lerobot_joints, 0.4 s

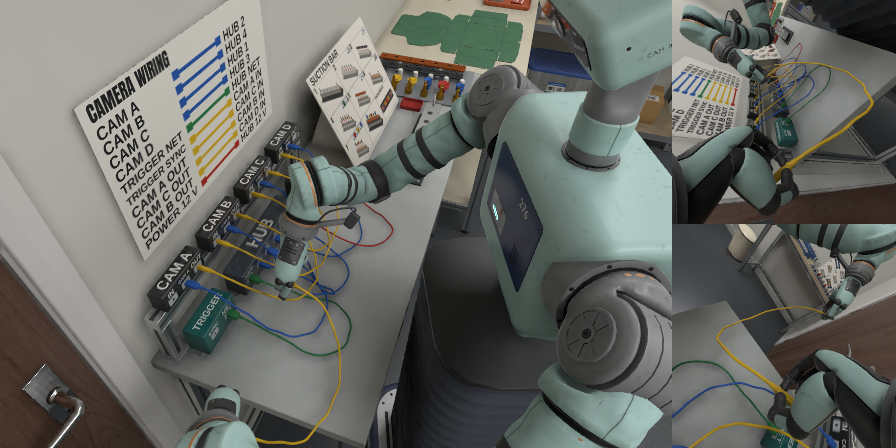R joints 43 15 -32 113 83 -126 33, 416 -13 172, 12 -21 -97, 36 92 -15, 0, tips 15 31 90, 16 46 91, 6 37 53. L joints 32 34 0 99 107 -114 -32, 500 237 178, 36 0 -93, 0 100 0, 0, tips 14 -31 89, 16 -47 91, 5 -37 53. Torso joints 330. Base. Camera 335 471 829, 0 -70 -72, -100 0 0
{"right_j1.pos": 43.4, "right_j2.pos": 14.7, "right_j3.pos": -31.8, "right_j4.pos": 112.8, "right_j5.pos": 83.0, "right_j6.pos": -125.7, "right_j7.pos": 33.2, "right_grip.pos": 0, "right_thumb_x.pos": 15.3, "right_thumb_y.pos": 30.5, "right_thumb_z.pos": 89.8, "right_index_x.pos": 15.8, "right_index_y.pos": 46.0, "right_index_z.pos": 91.1, "right_middle_x.pos": 5.8, "right_middle_y.pos": 37.4, "right_middle_z.pos": 52.6, "left_j1.pos": 32.5, "left_j2.pos": 33.8, "left_j3.pos": -0.2, "left_j4.pos": 99.4, "left_j5.pos": 106.8, "left_j6.pos": -114.1, "left_j7.pos": -31.9, "left_grip.pos": 0, "left_thumb_x.pos": 14.1, "left_thumb_y.pos": -31.3, "left_thumb_z.pos": 89.3, "left_index_x.pos": 15.7, "left_index_y.pos": -46.6, "left_index_z.pos": 91.2, "left_middle_x.pos": 5.5, "left_middle_y.pos": -37.3, "left_middle_z.pos": 53.0, "t1.pos": 329.9, "forward.pos": 0.0, "left.pos": 0.0, "turn_left.pos": 0.0}

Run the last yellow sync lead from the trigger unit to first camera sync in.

{"right_j1.pos": 44.1, "right_j2.pos": 14.2, "right_j3.pos": -31.7, "right_j4.pos": 111.3, "right_j5.pos": 82.4, "right_j6.pos": -125.0, "right_j7.pos": 32.2, "right_grip.pos": 0, "right_thumb_x.pos": 18.0, "right_thumb_y.pos": 47.5, "right_thumb_z.pos": 80.5, "right_index_x.pos": 19.7, "right_index_y.pos": 29.1, "right_index_z.pos": 77.2, "right_middle_x.pos": 5.8, "right_middle_y.pos": 37.5, "right_middle_z.pos": 52.5, "left_j1.pos": 32.4, "left_j2.pos": 33.9, "left_j3.pos": -0.1, "left_j4.pos": 99.3, "left_j5.pos": 106.9, "left_j6.pos": -114.2, "left_j7.pos": -32.0, "left_grip.pos": 1, "left_thumb_x.pos": 17.4, "left_thumb_y.pos": -49.3, "left_thumb_z.pos": 78.1, "left_index_x.pos": 19.7, "left_index_y.pos": -28.7, "left_index_z.pos": 78.0, "left_middle_x.pos": 5.5, "left_middle_y.pos": -37.4, "left_middle_z.pos": 53.0, "t1.pos": 329.9, "forward.pos": 0.1, "left.pos": -0.1, "turn_left.pos": 0.0}
